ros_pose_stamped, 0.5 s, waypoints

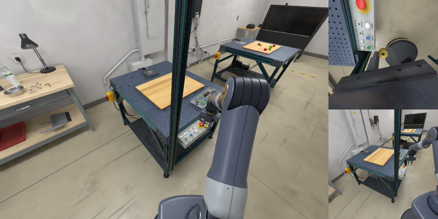R 556 -120 137, 0 1 -100, -49 -87 -1, 27. Base. Head 0 43. Camera 23 153 776, 73 0 -68, 0 -100 0
pose: {position: {x: 0.5559, y: -0.1195, z: 0.1374}, orientation: {x: -0.967, y: 0.253, z: 0.003, w: 0.006}}
gripper: {position: 0.0267}
base: {forward: 0.0000, left: 0.0000, turn_left: 0.000}
head: {pan: 0.001, tilt: 0.750}

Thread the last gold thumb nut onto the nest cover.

pose: {position: {x: 0.5564, y: -0.1196, z: 0.1372}, orientation: {x: -0.967, y: 0.255, z: 0.004, w: 0.007}}
gripper: {position: 0.0000}
base: {forward: 0.1182, left: -0.1107, turn_left: 0.198}
